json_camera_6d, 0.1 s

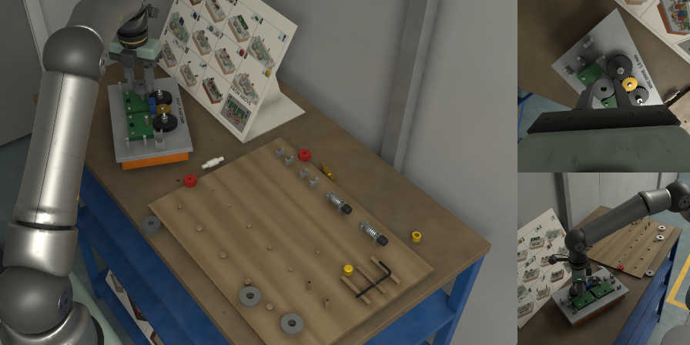R -275 -206 1528, 0 71 71, 96 21 -21, 36. Base. Camera 1040, 0 -71 -71
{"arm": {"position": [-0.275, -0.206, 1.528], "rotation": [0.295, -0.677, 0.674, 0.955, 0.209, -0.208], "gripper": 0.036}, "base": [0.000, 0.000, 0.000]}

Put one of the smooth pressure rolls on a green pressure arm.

{"arm": {"position": [-0.275, -0.205, 1.528], "rotation": [0.295, -0.677, 0.674, 0.956, 0.209, -0.208], "gripper": 0.028}, "base": [0.000, 0.000, 0.000]}
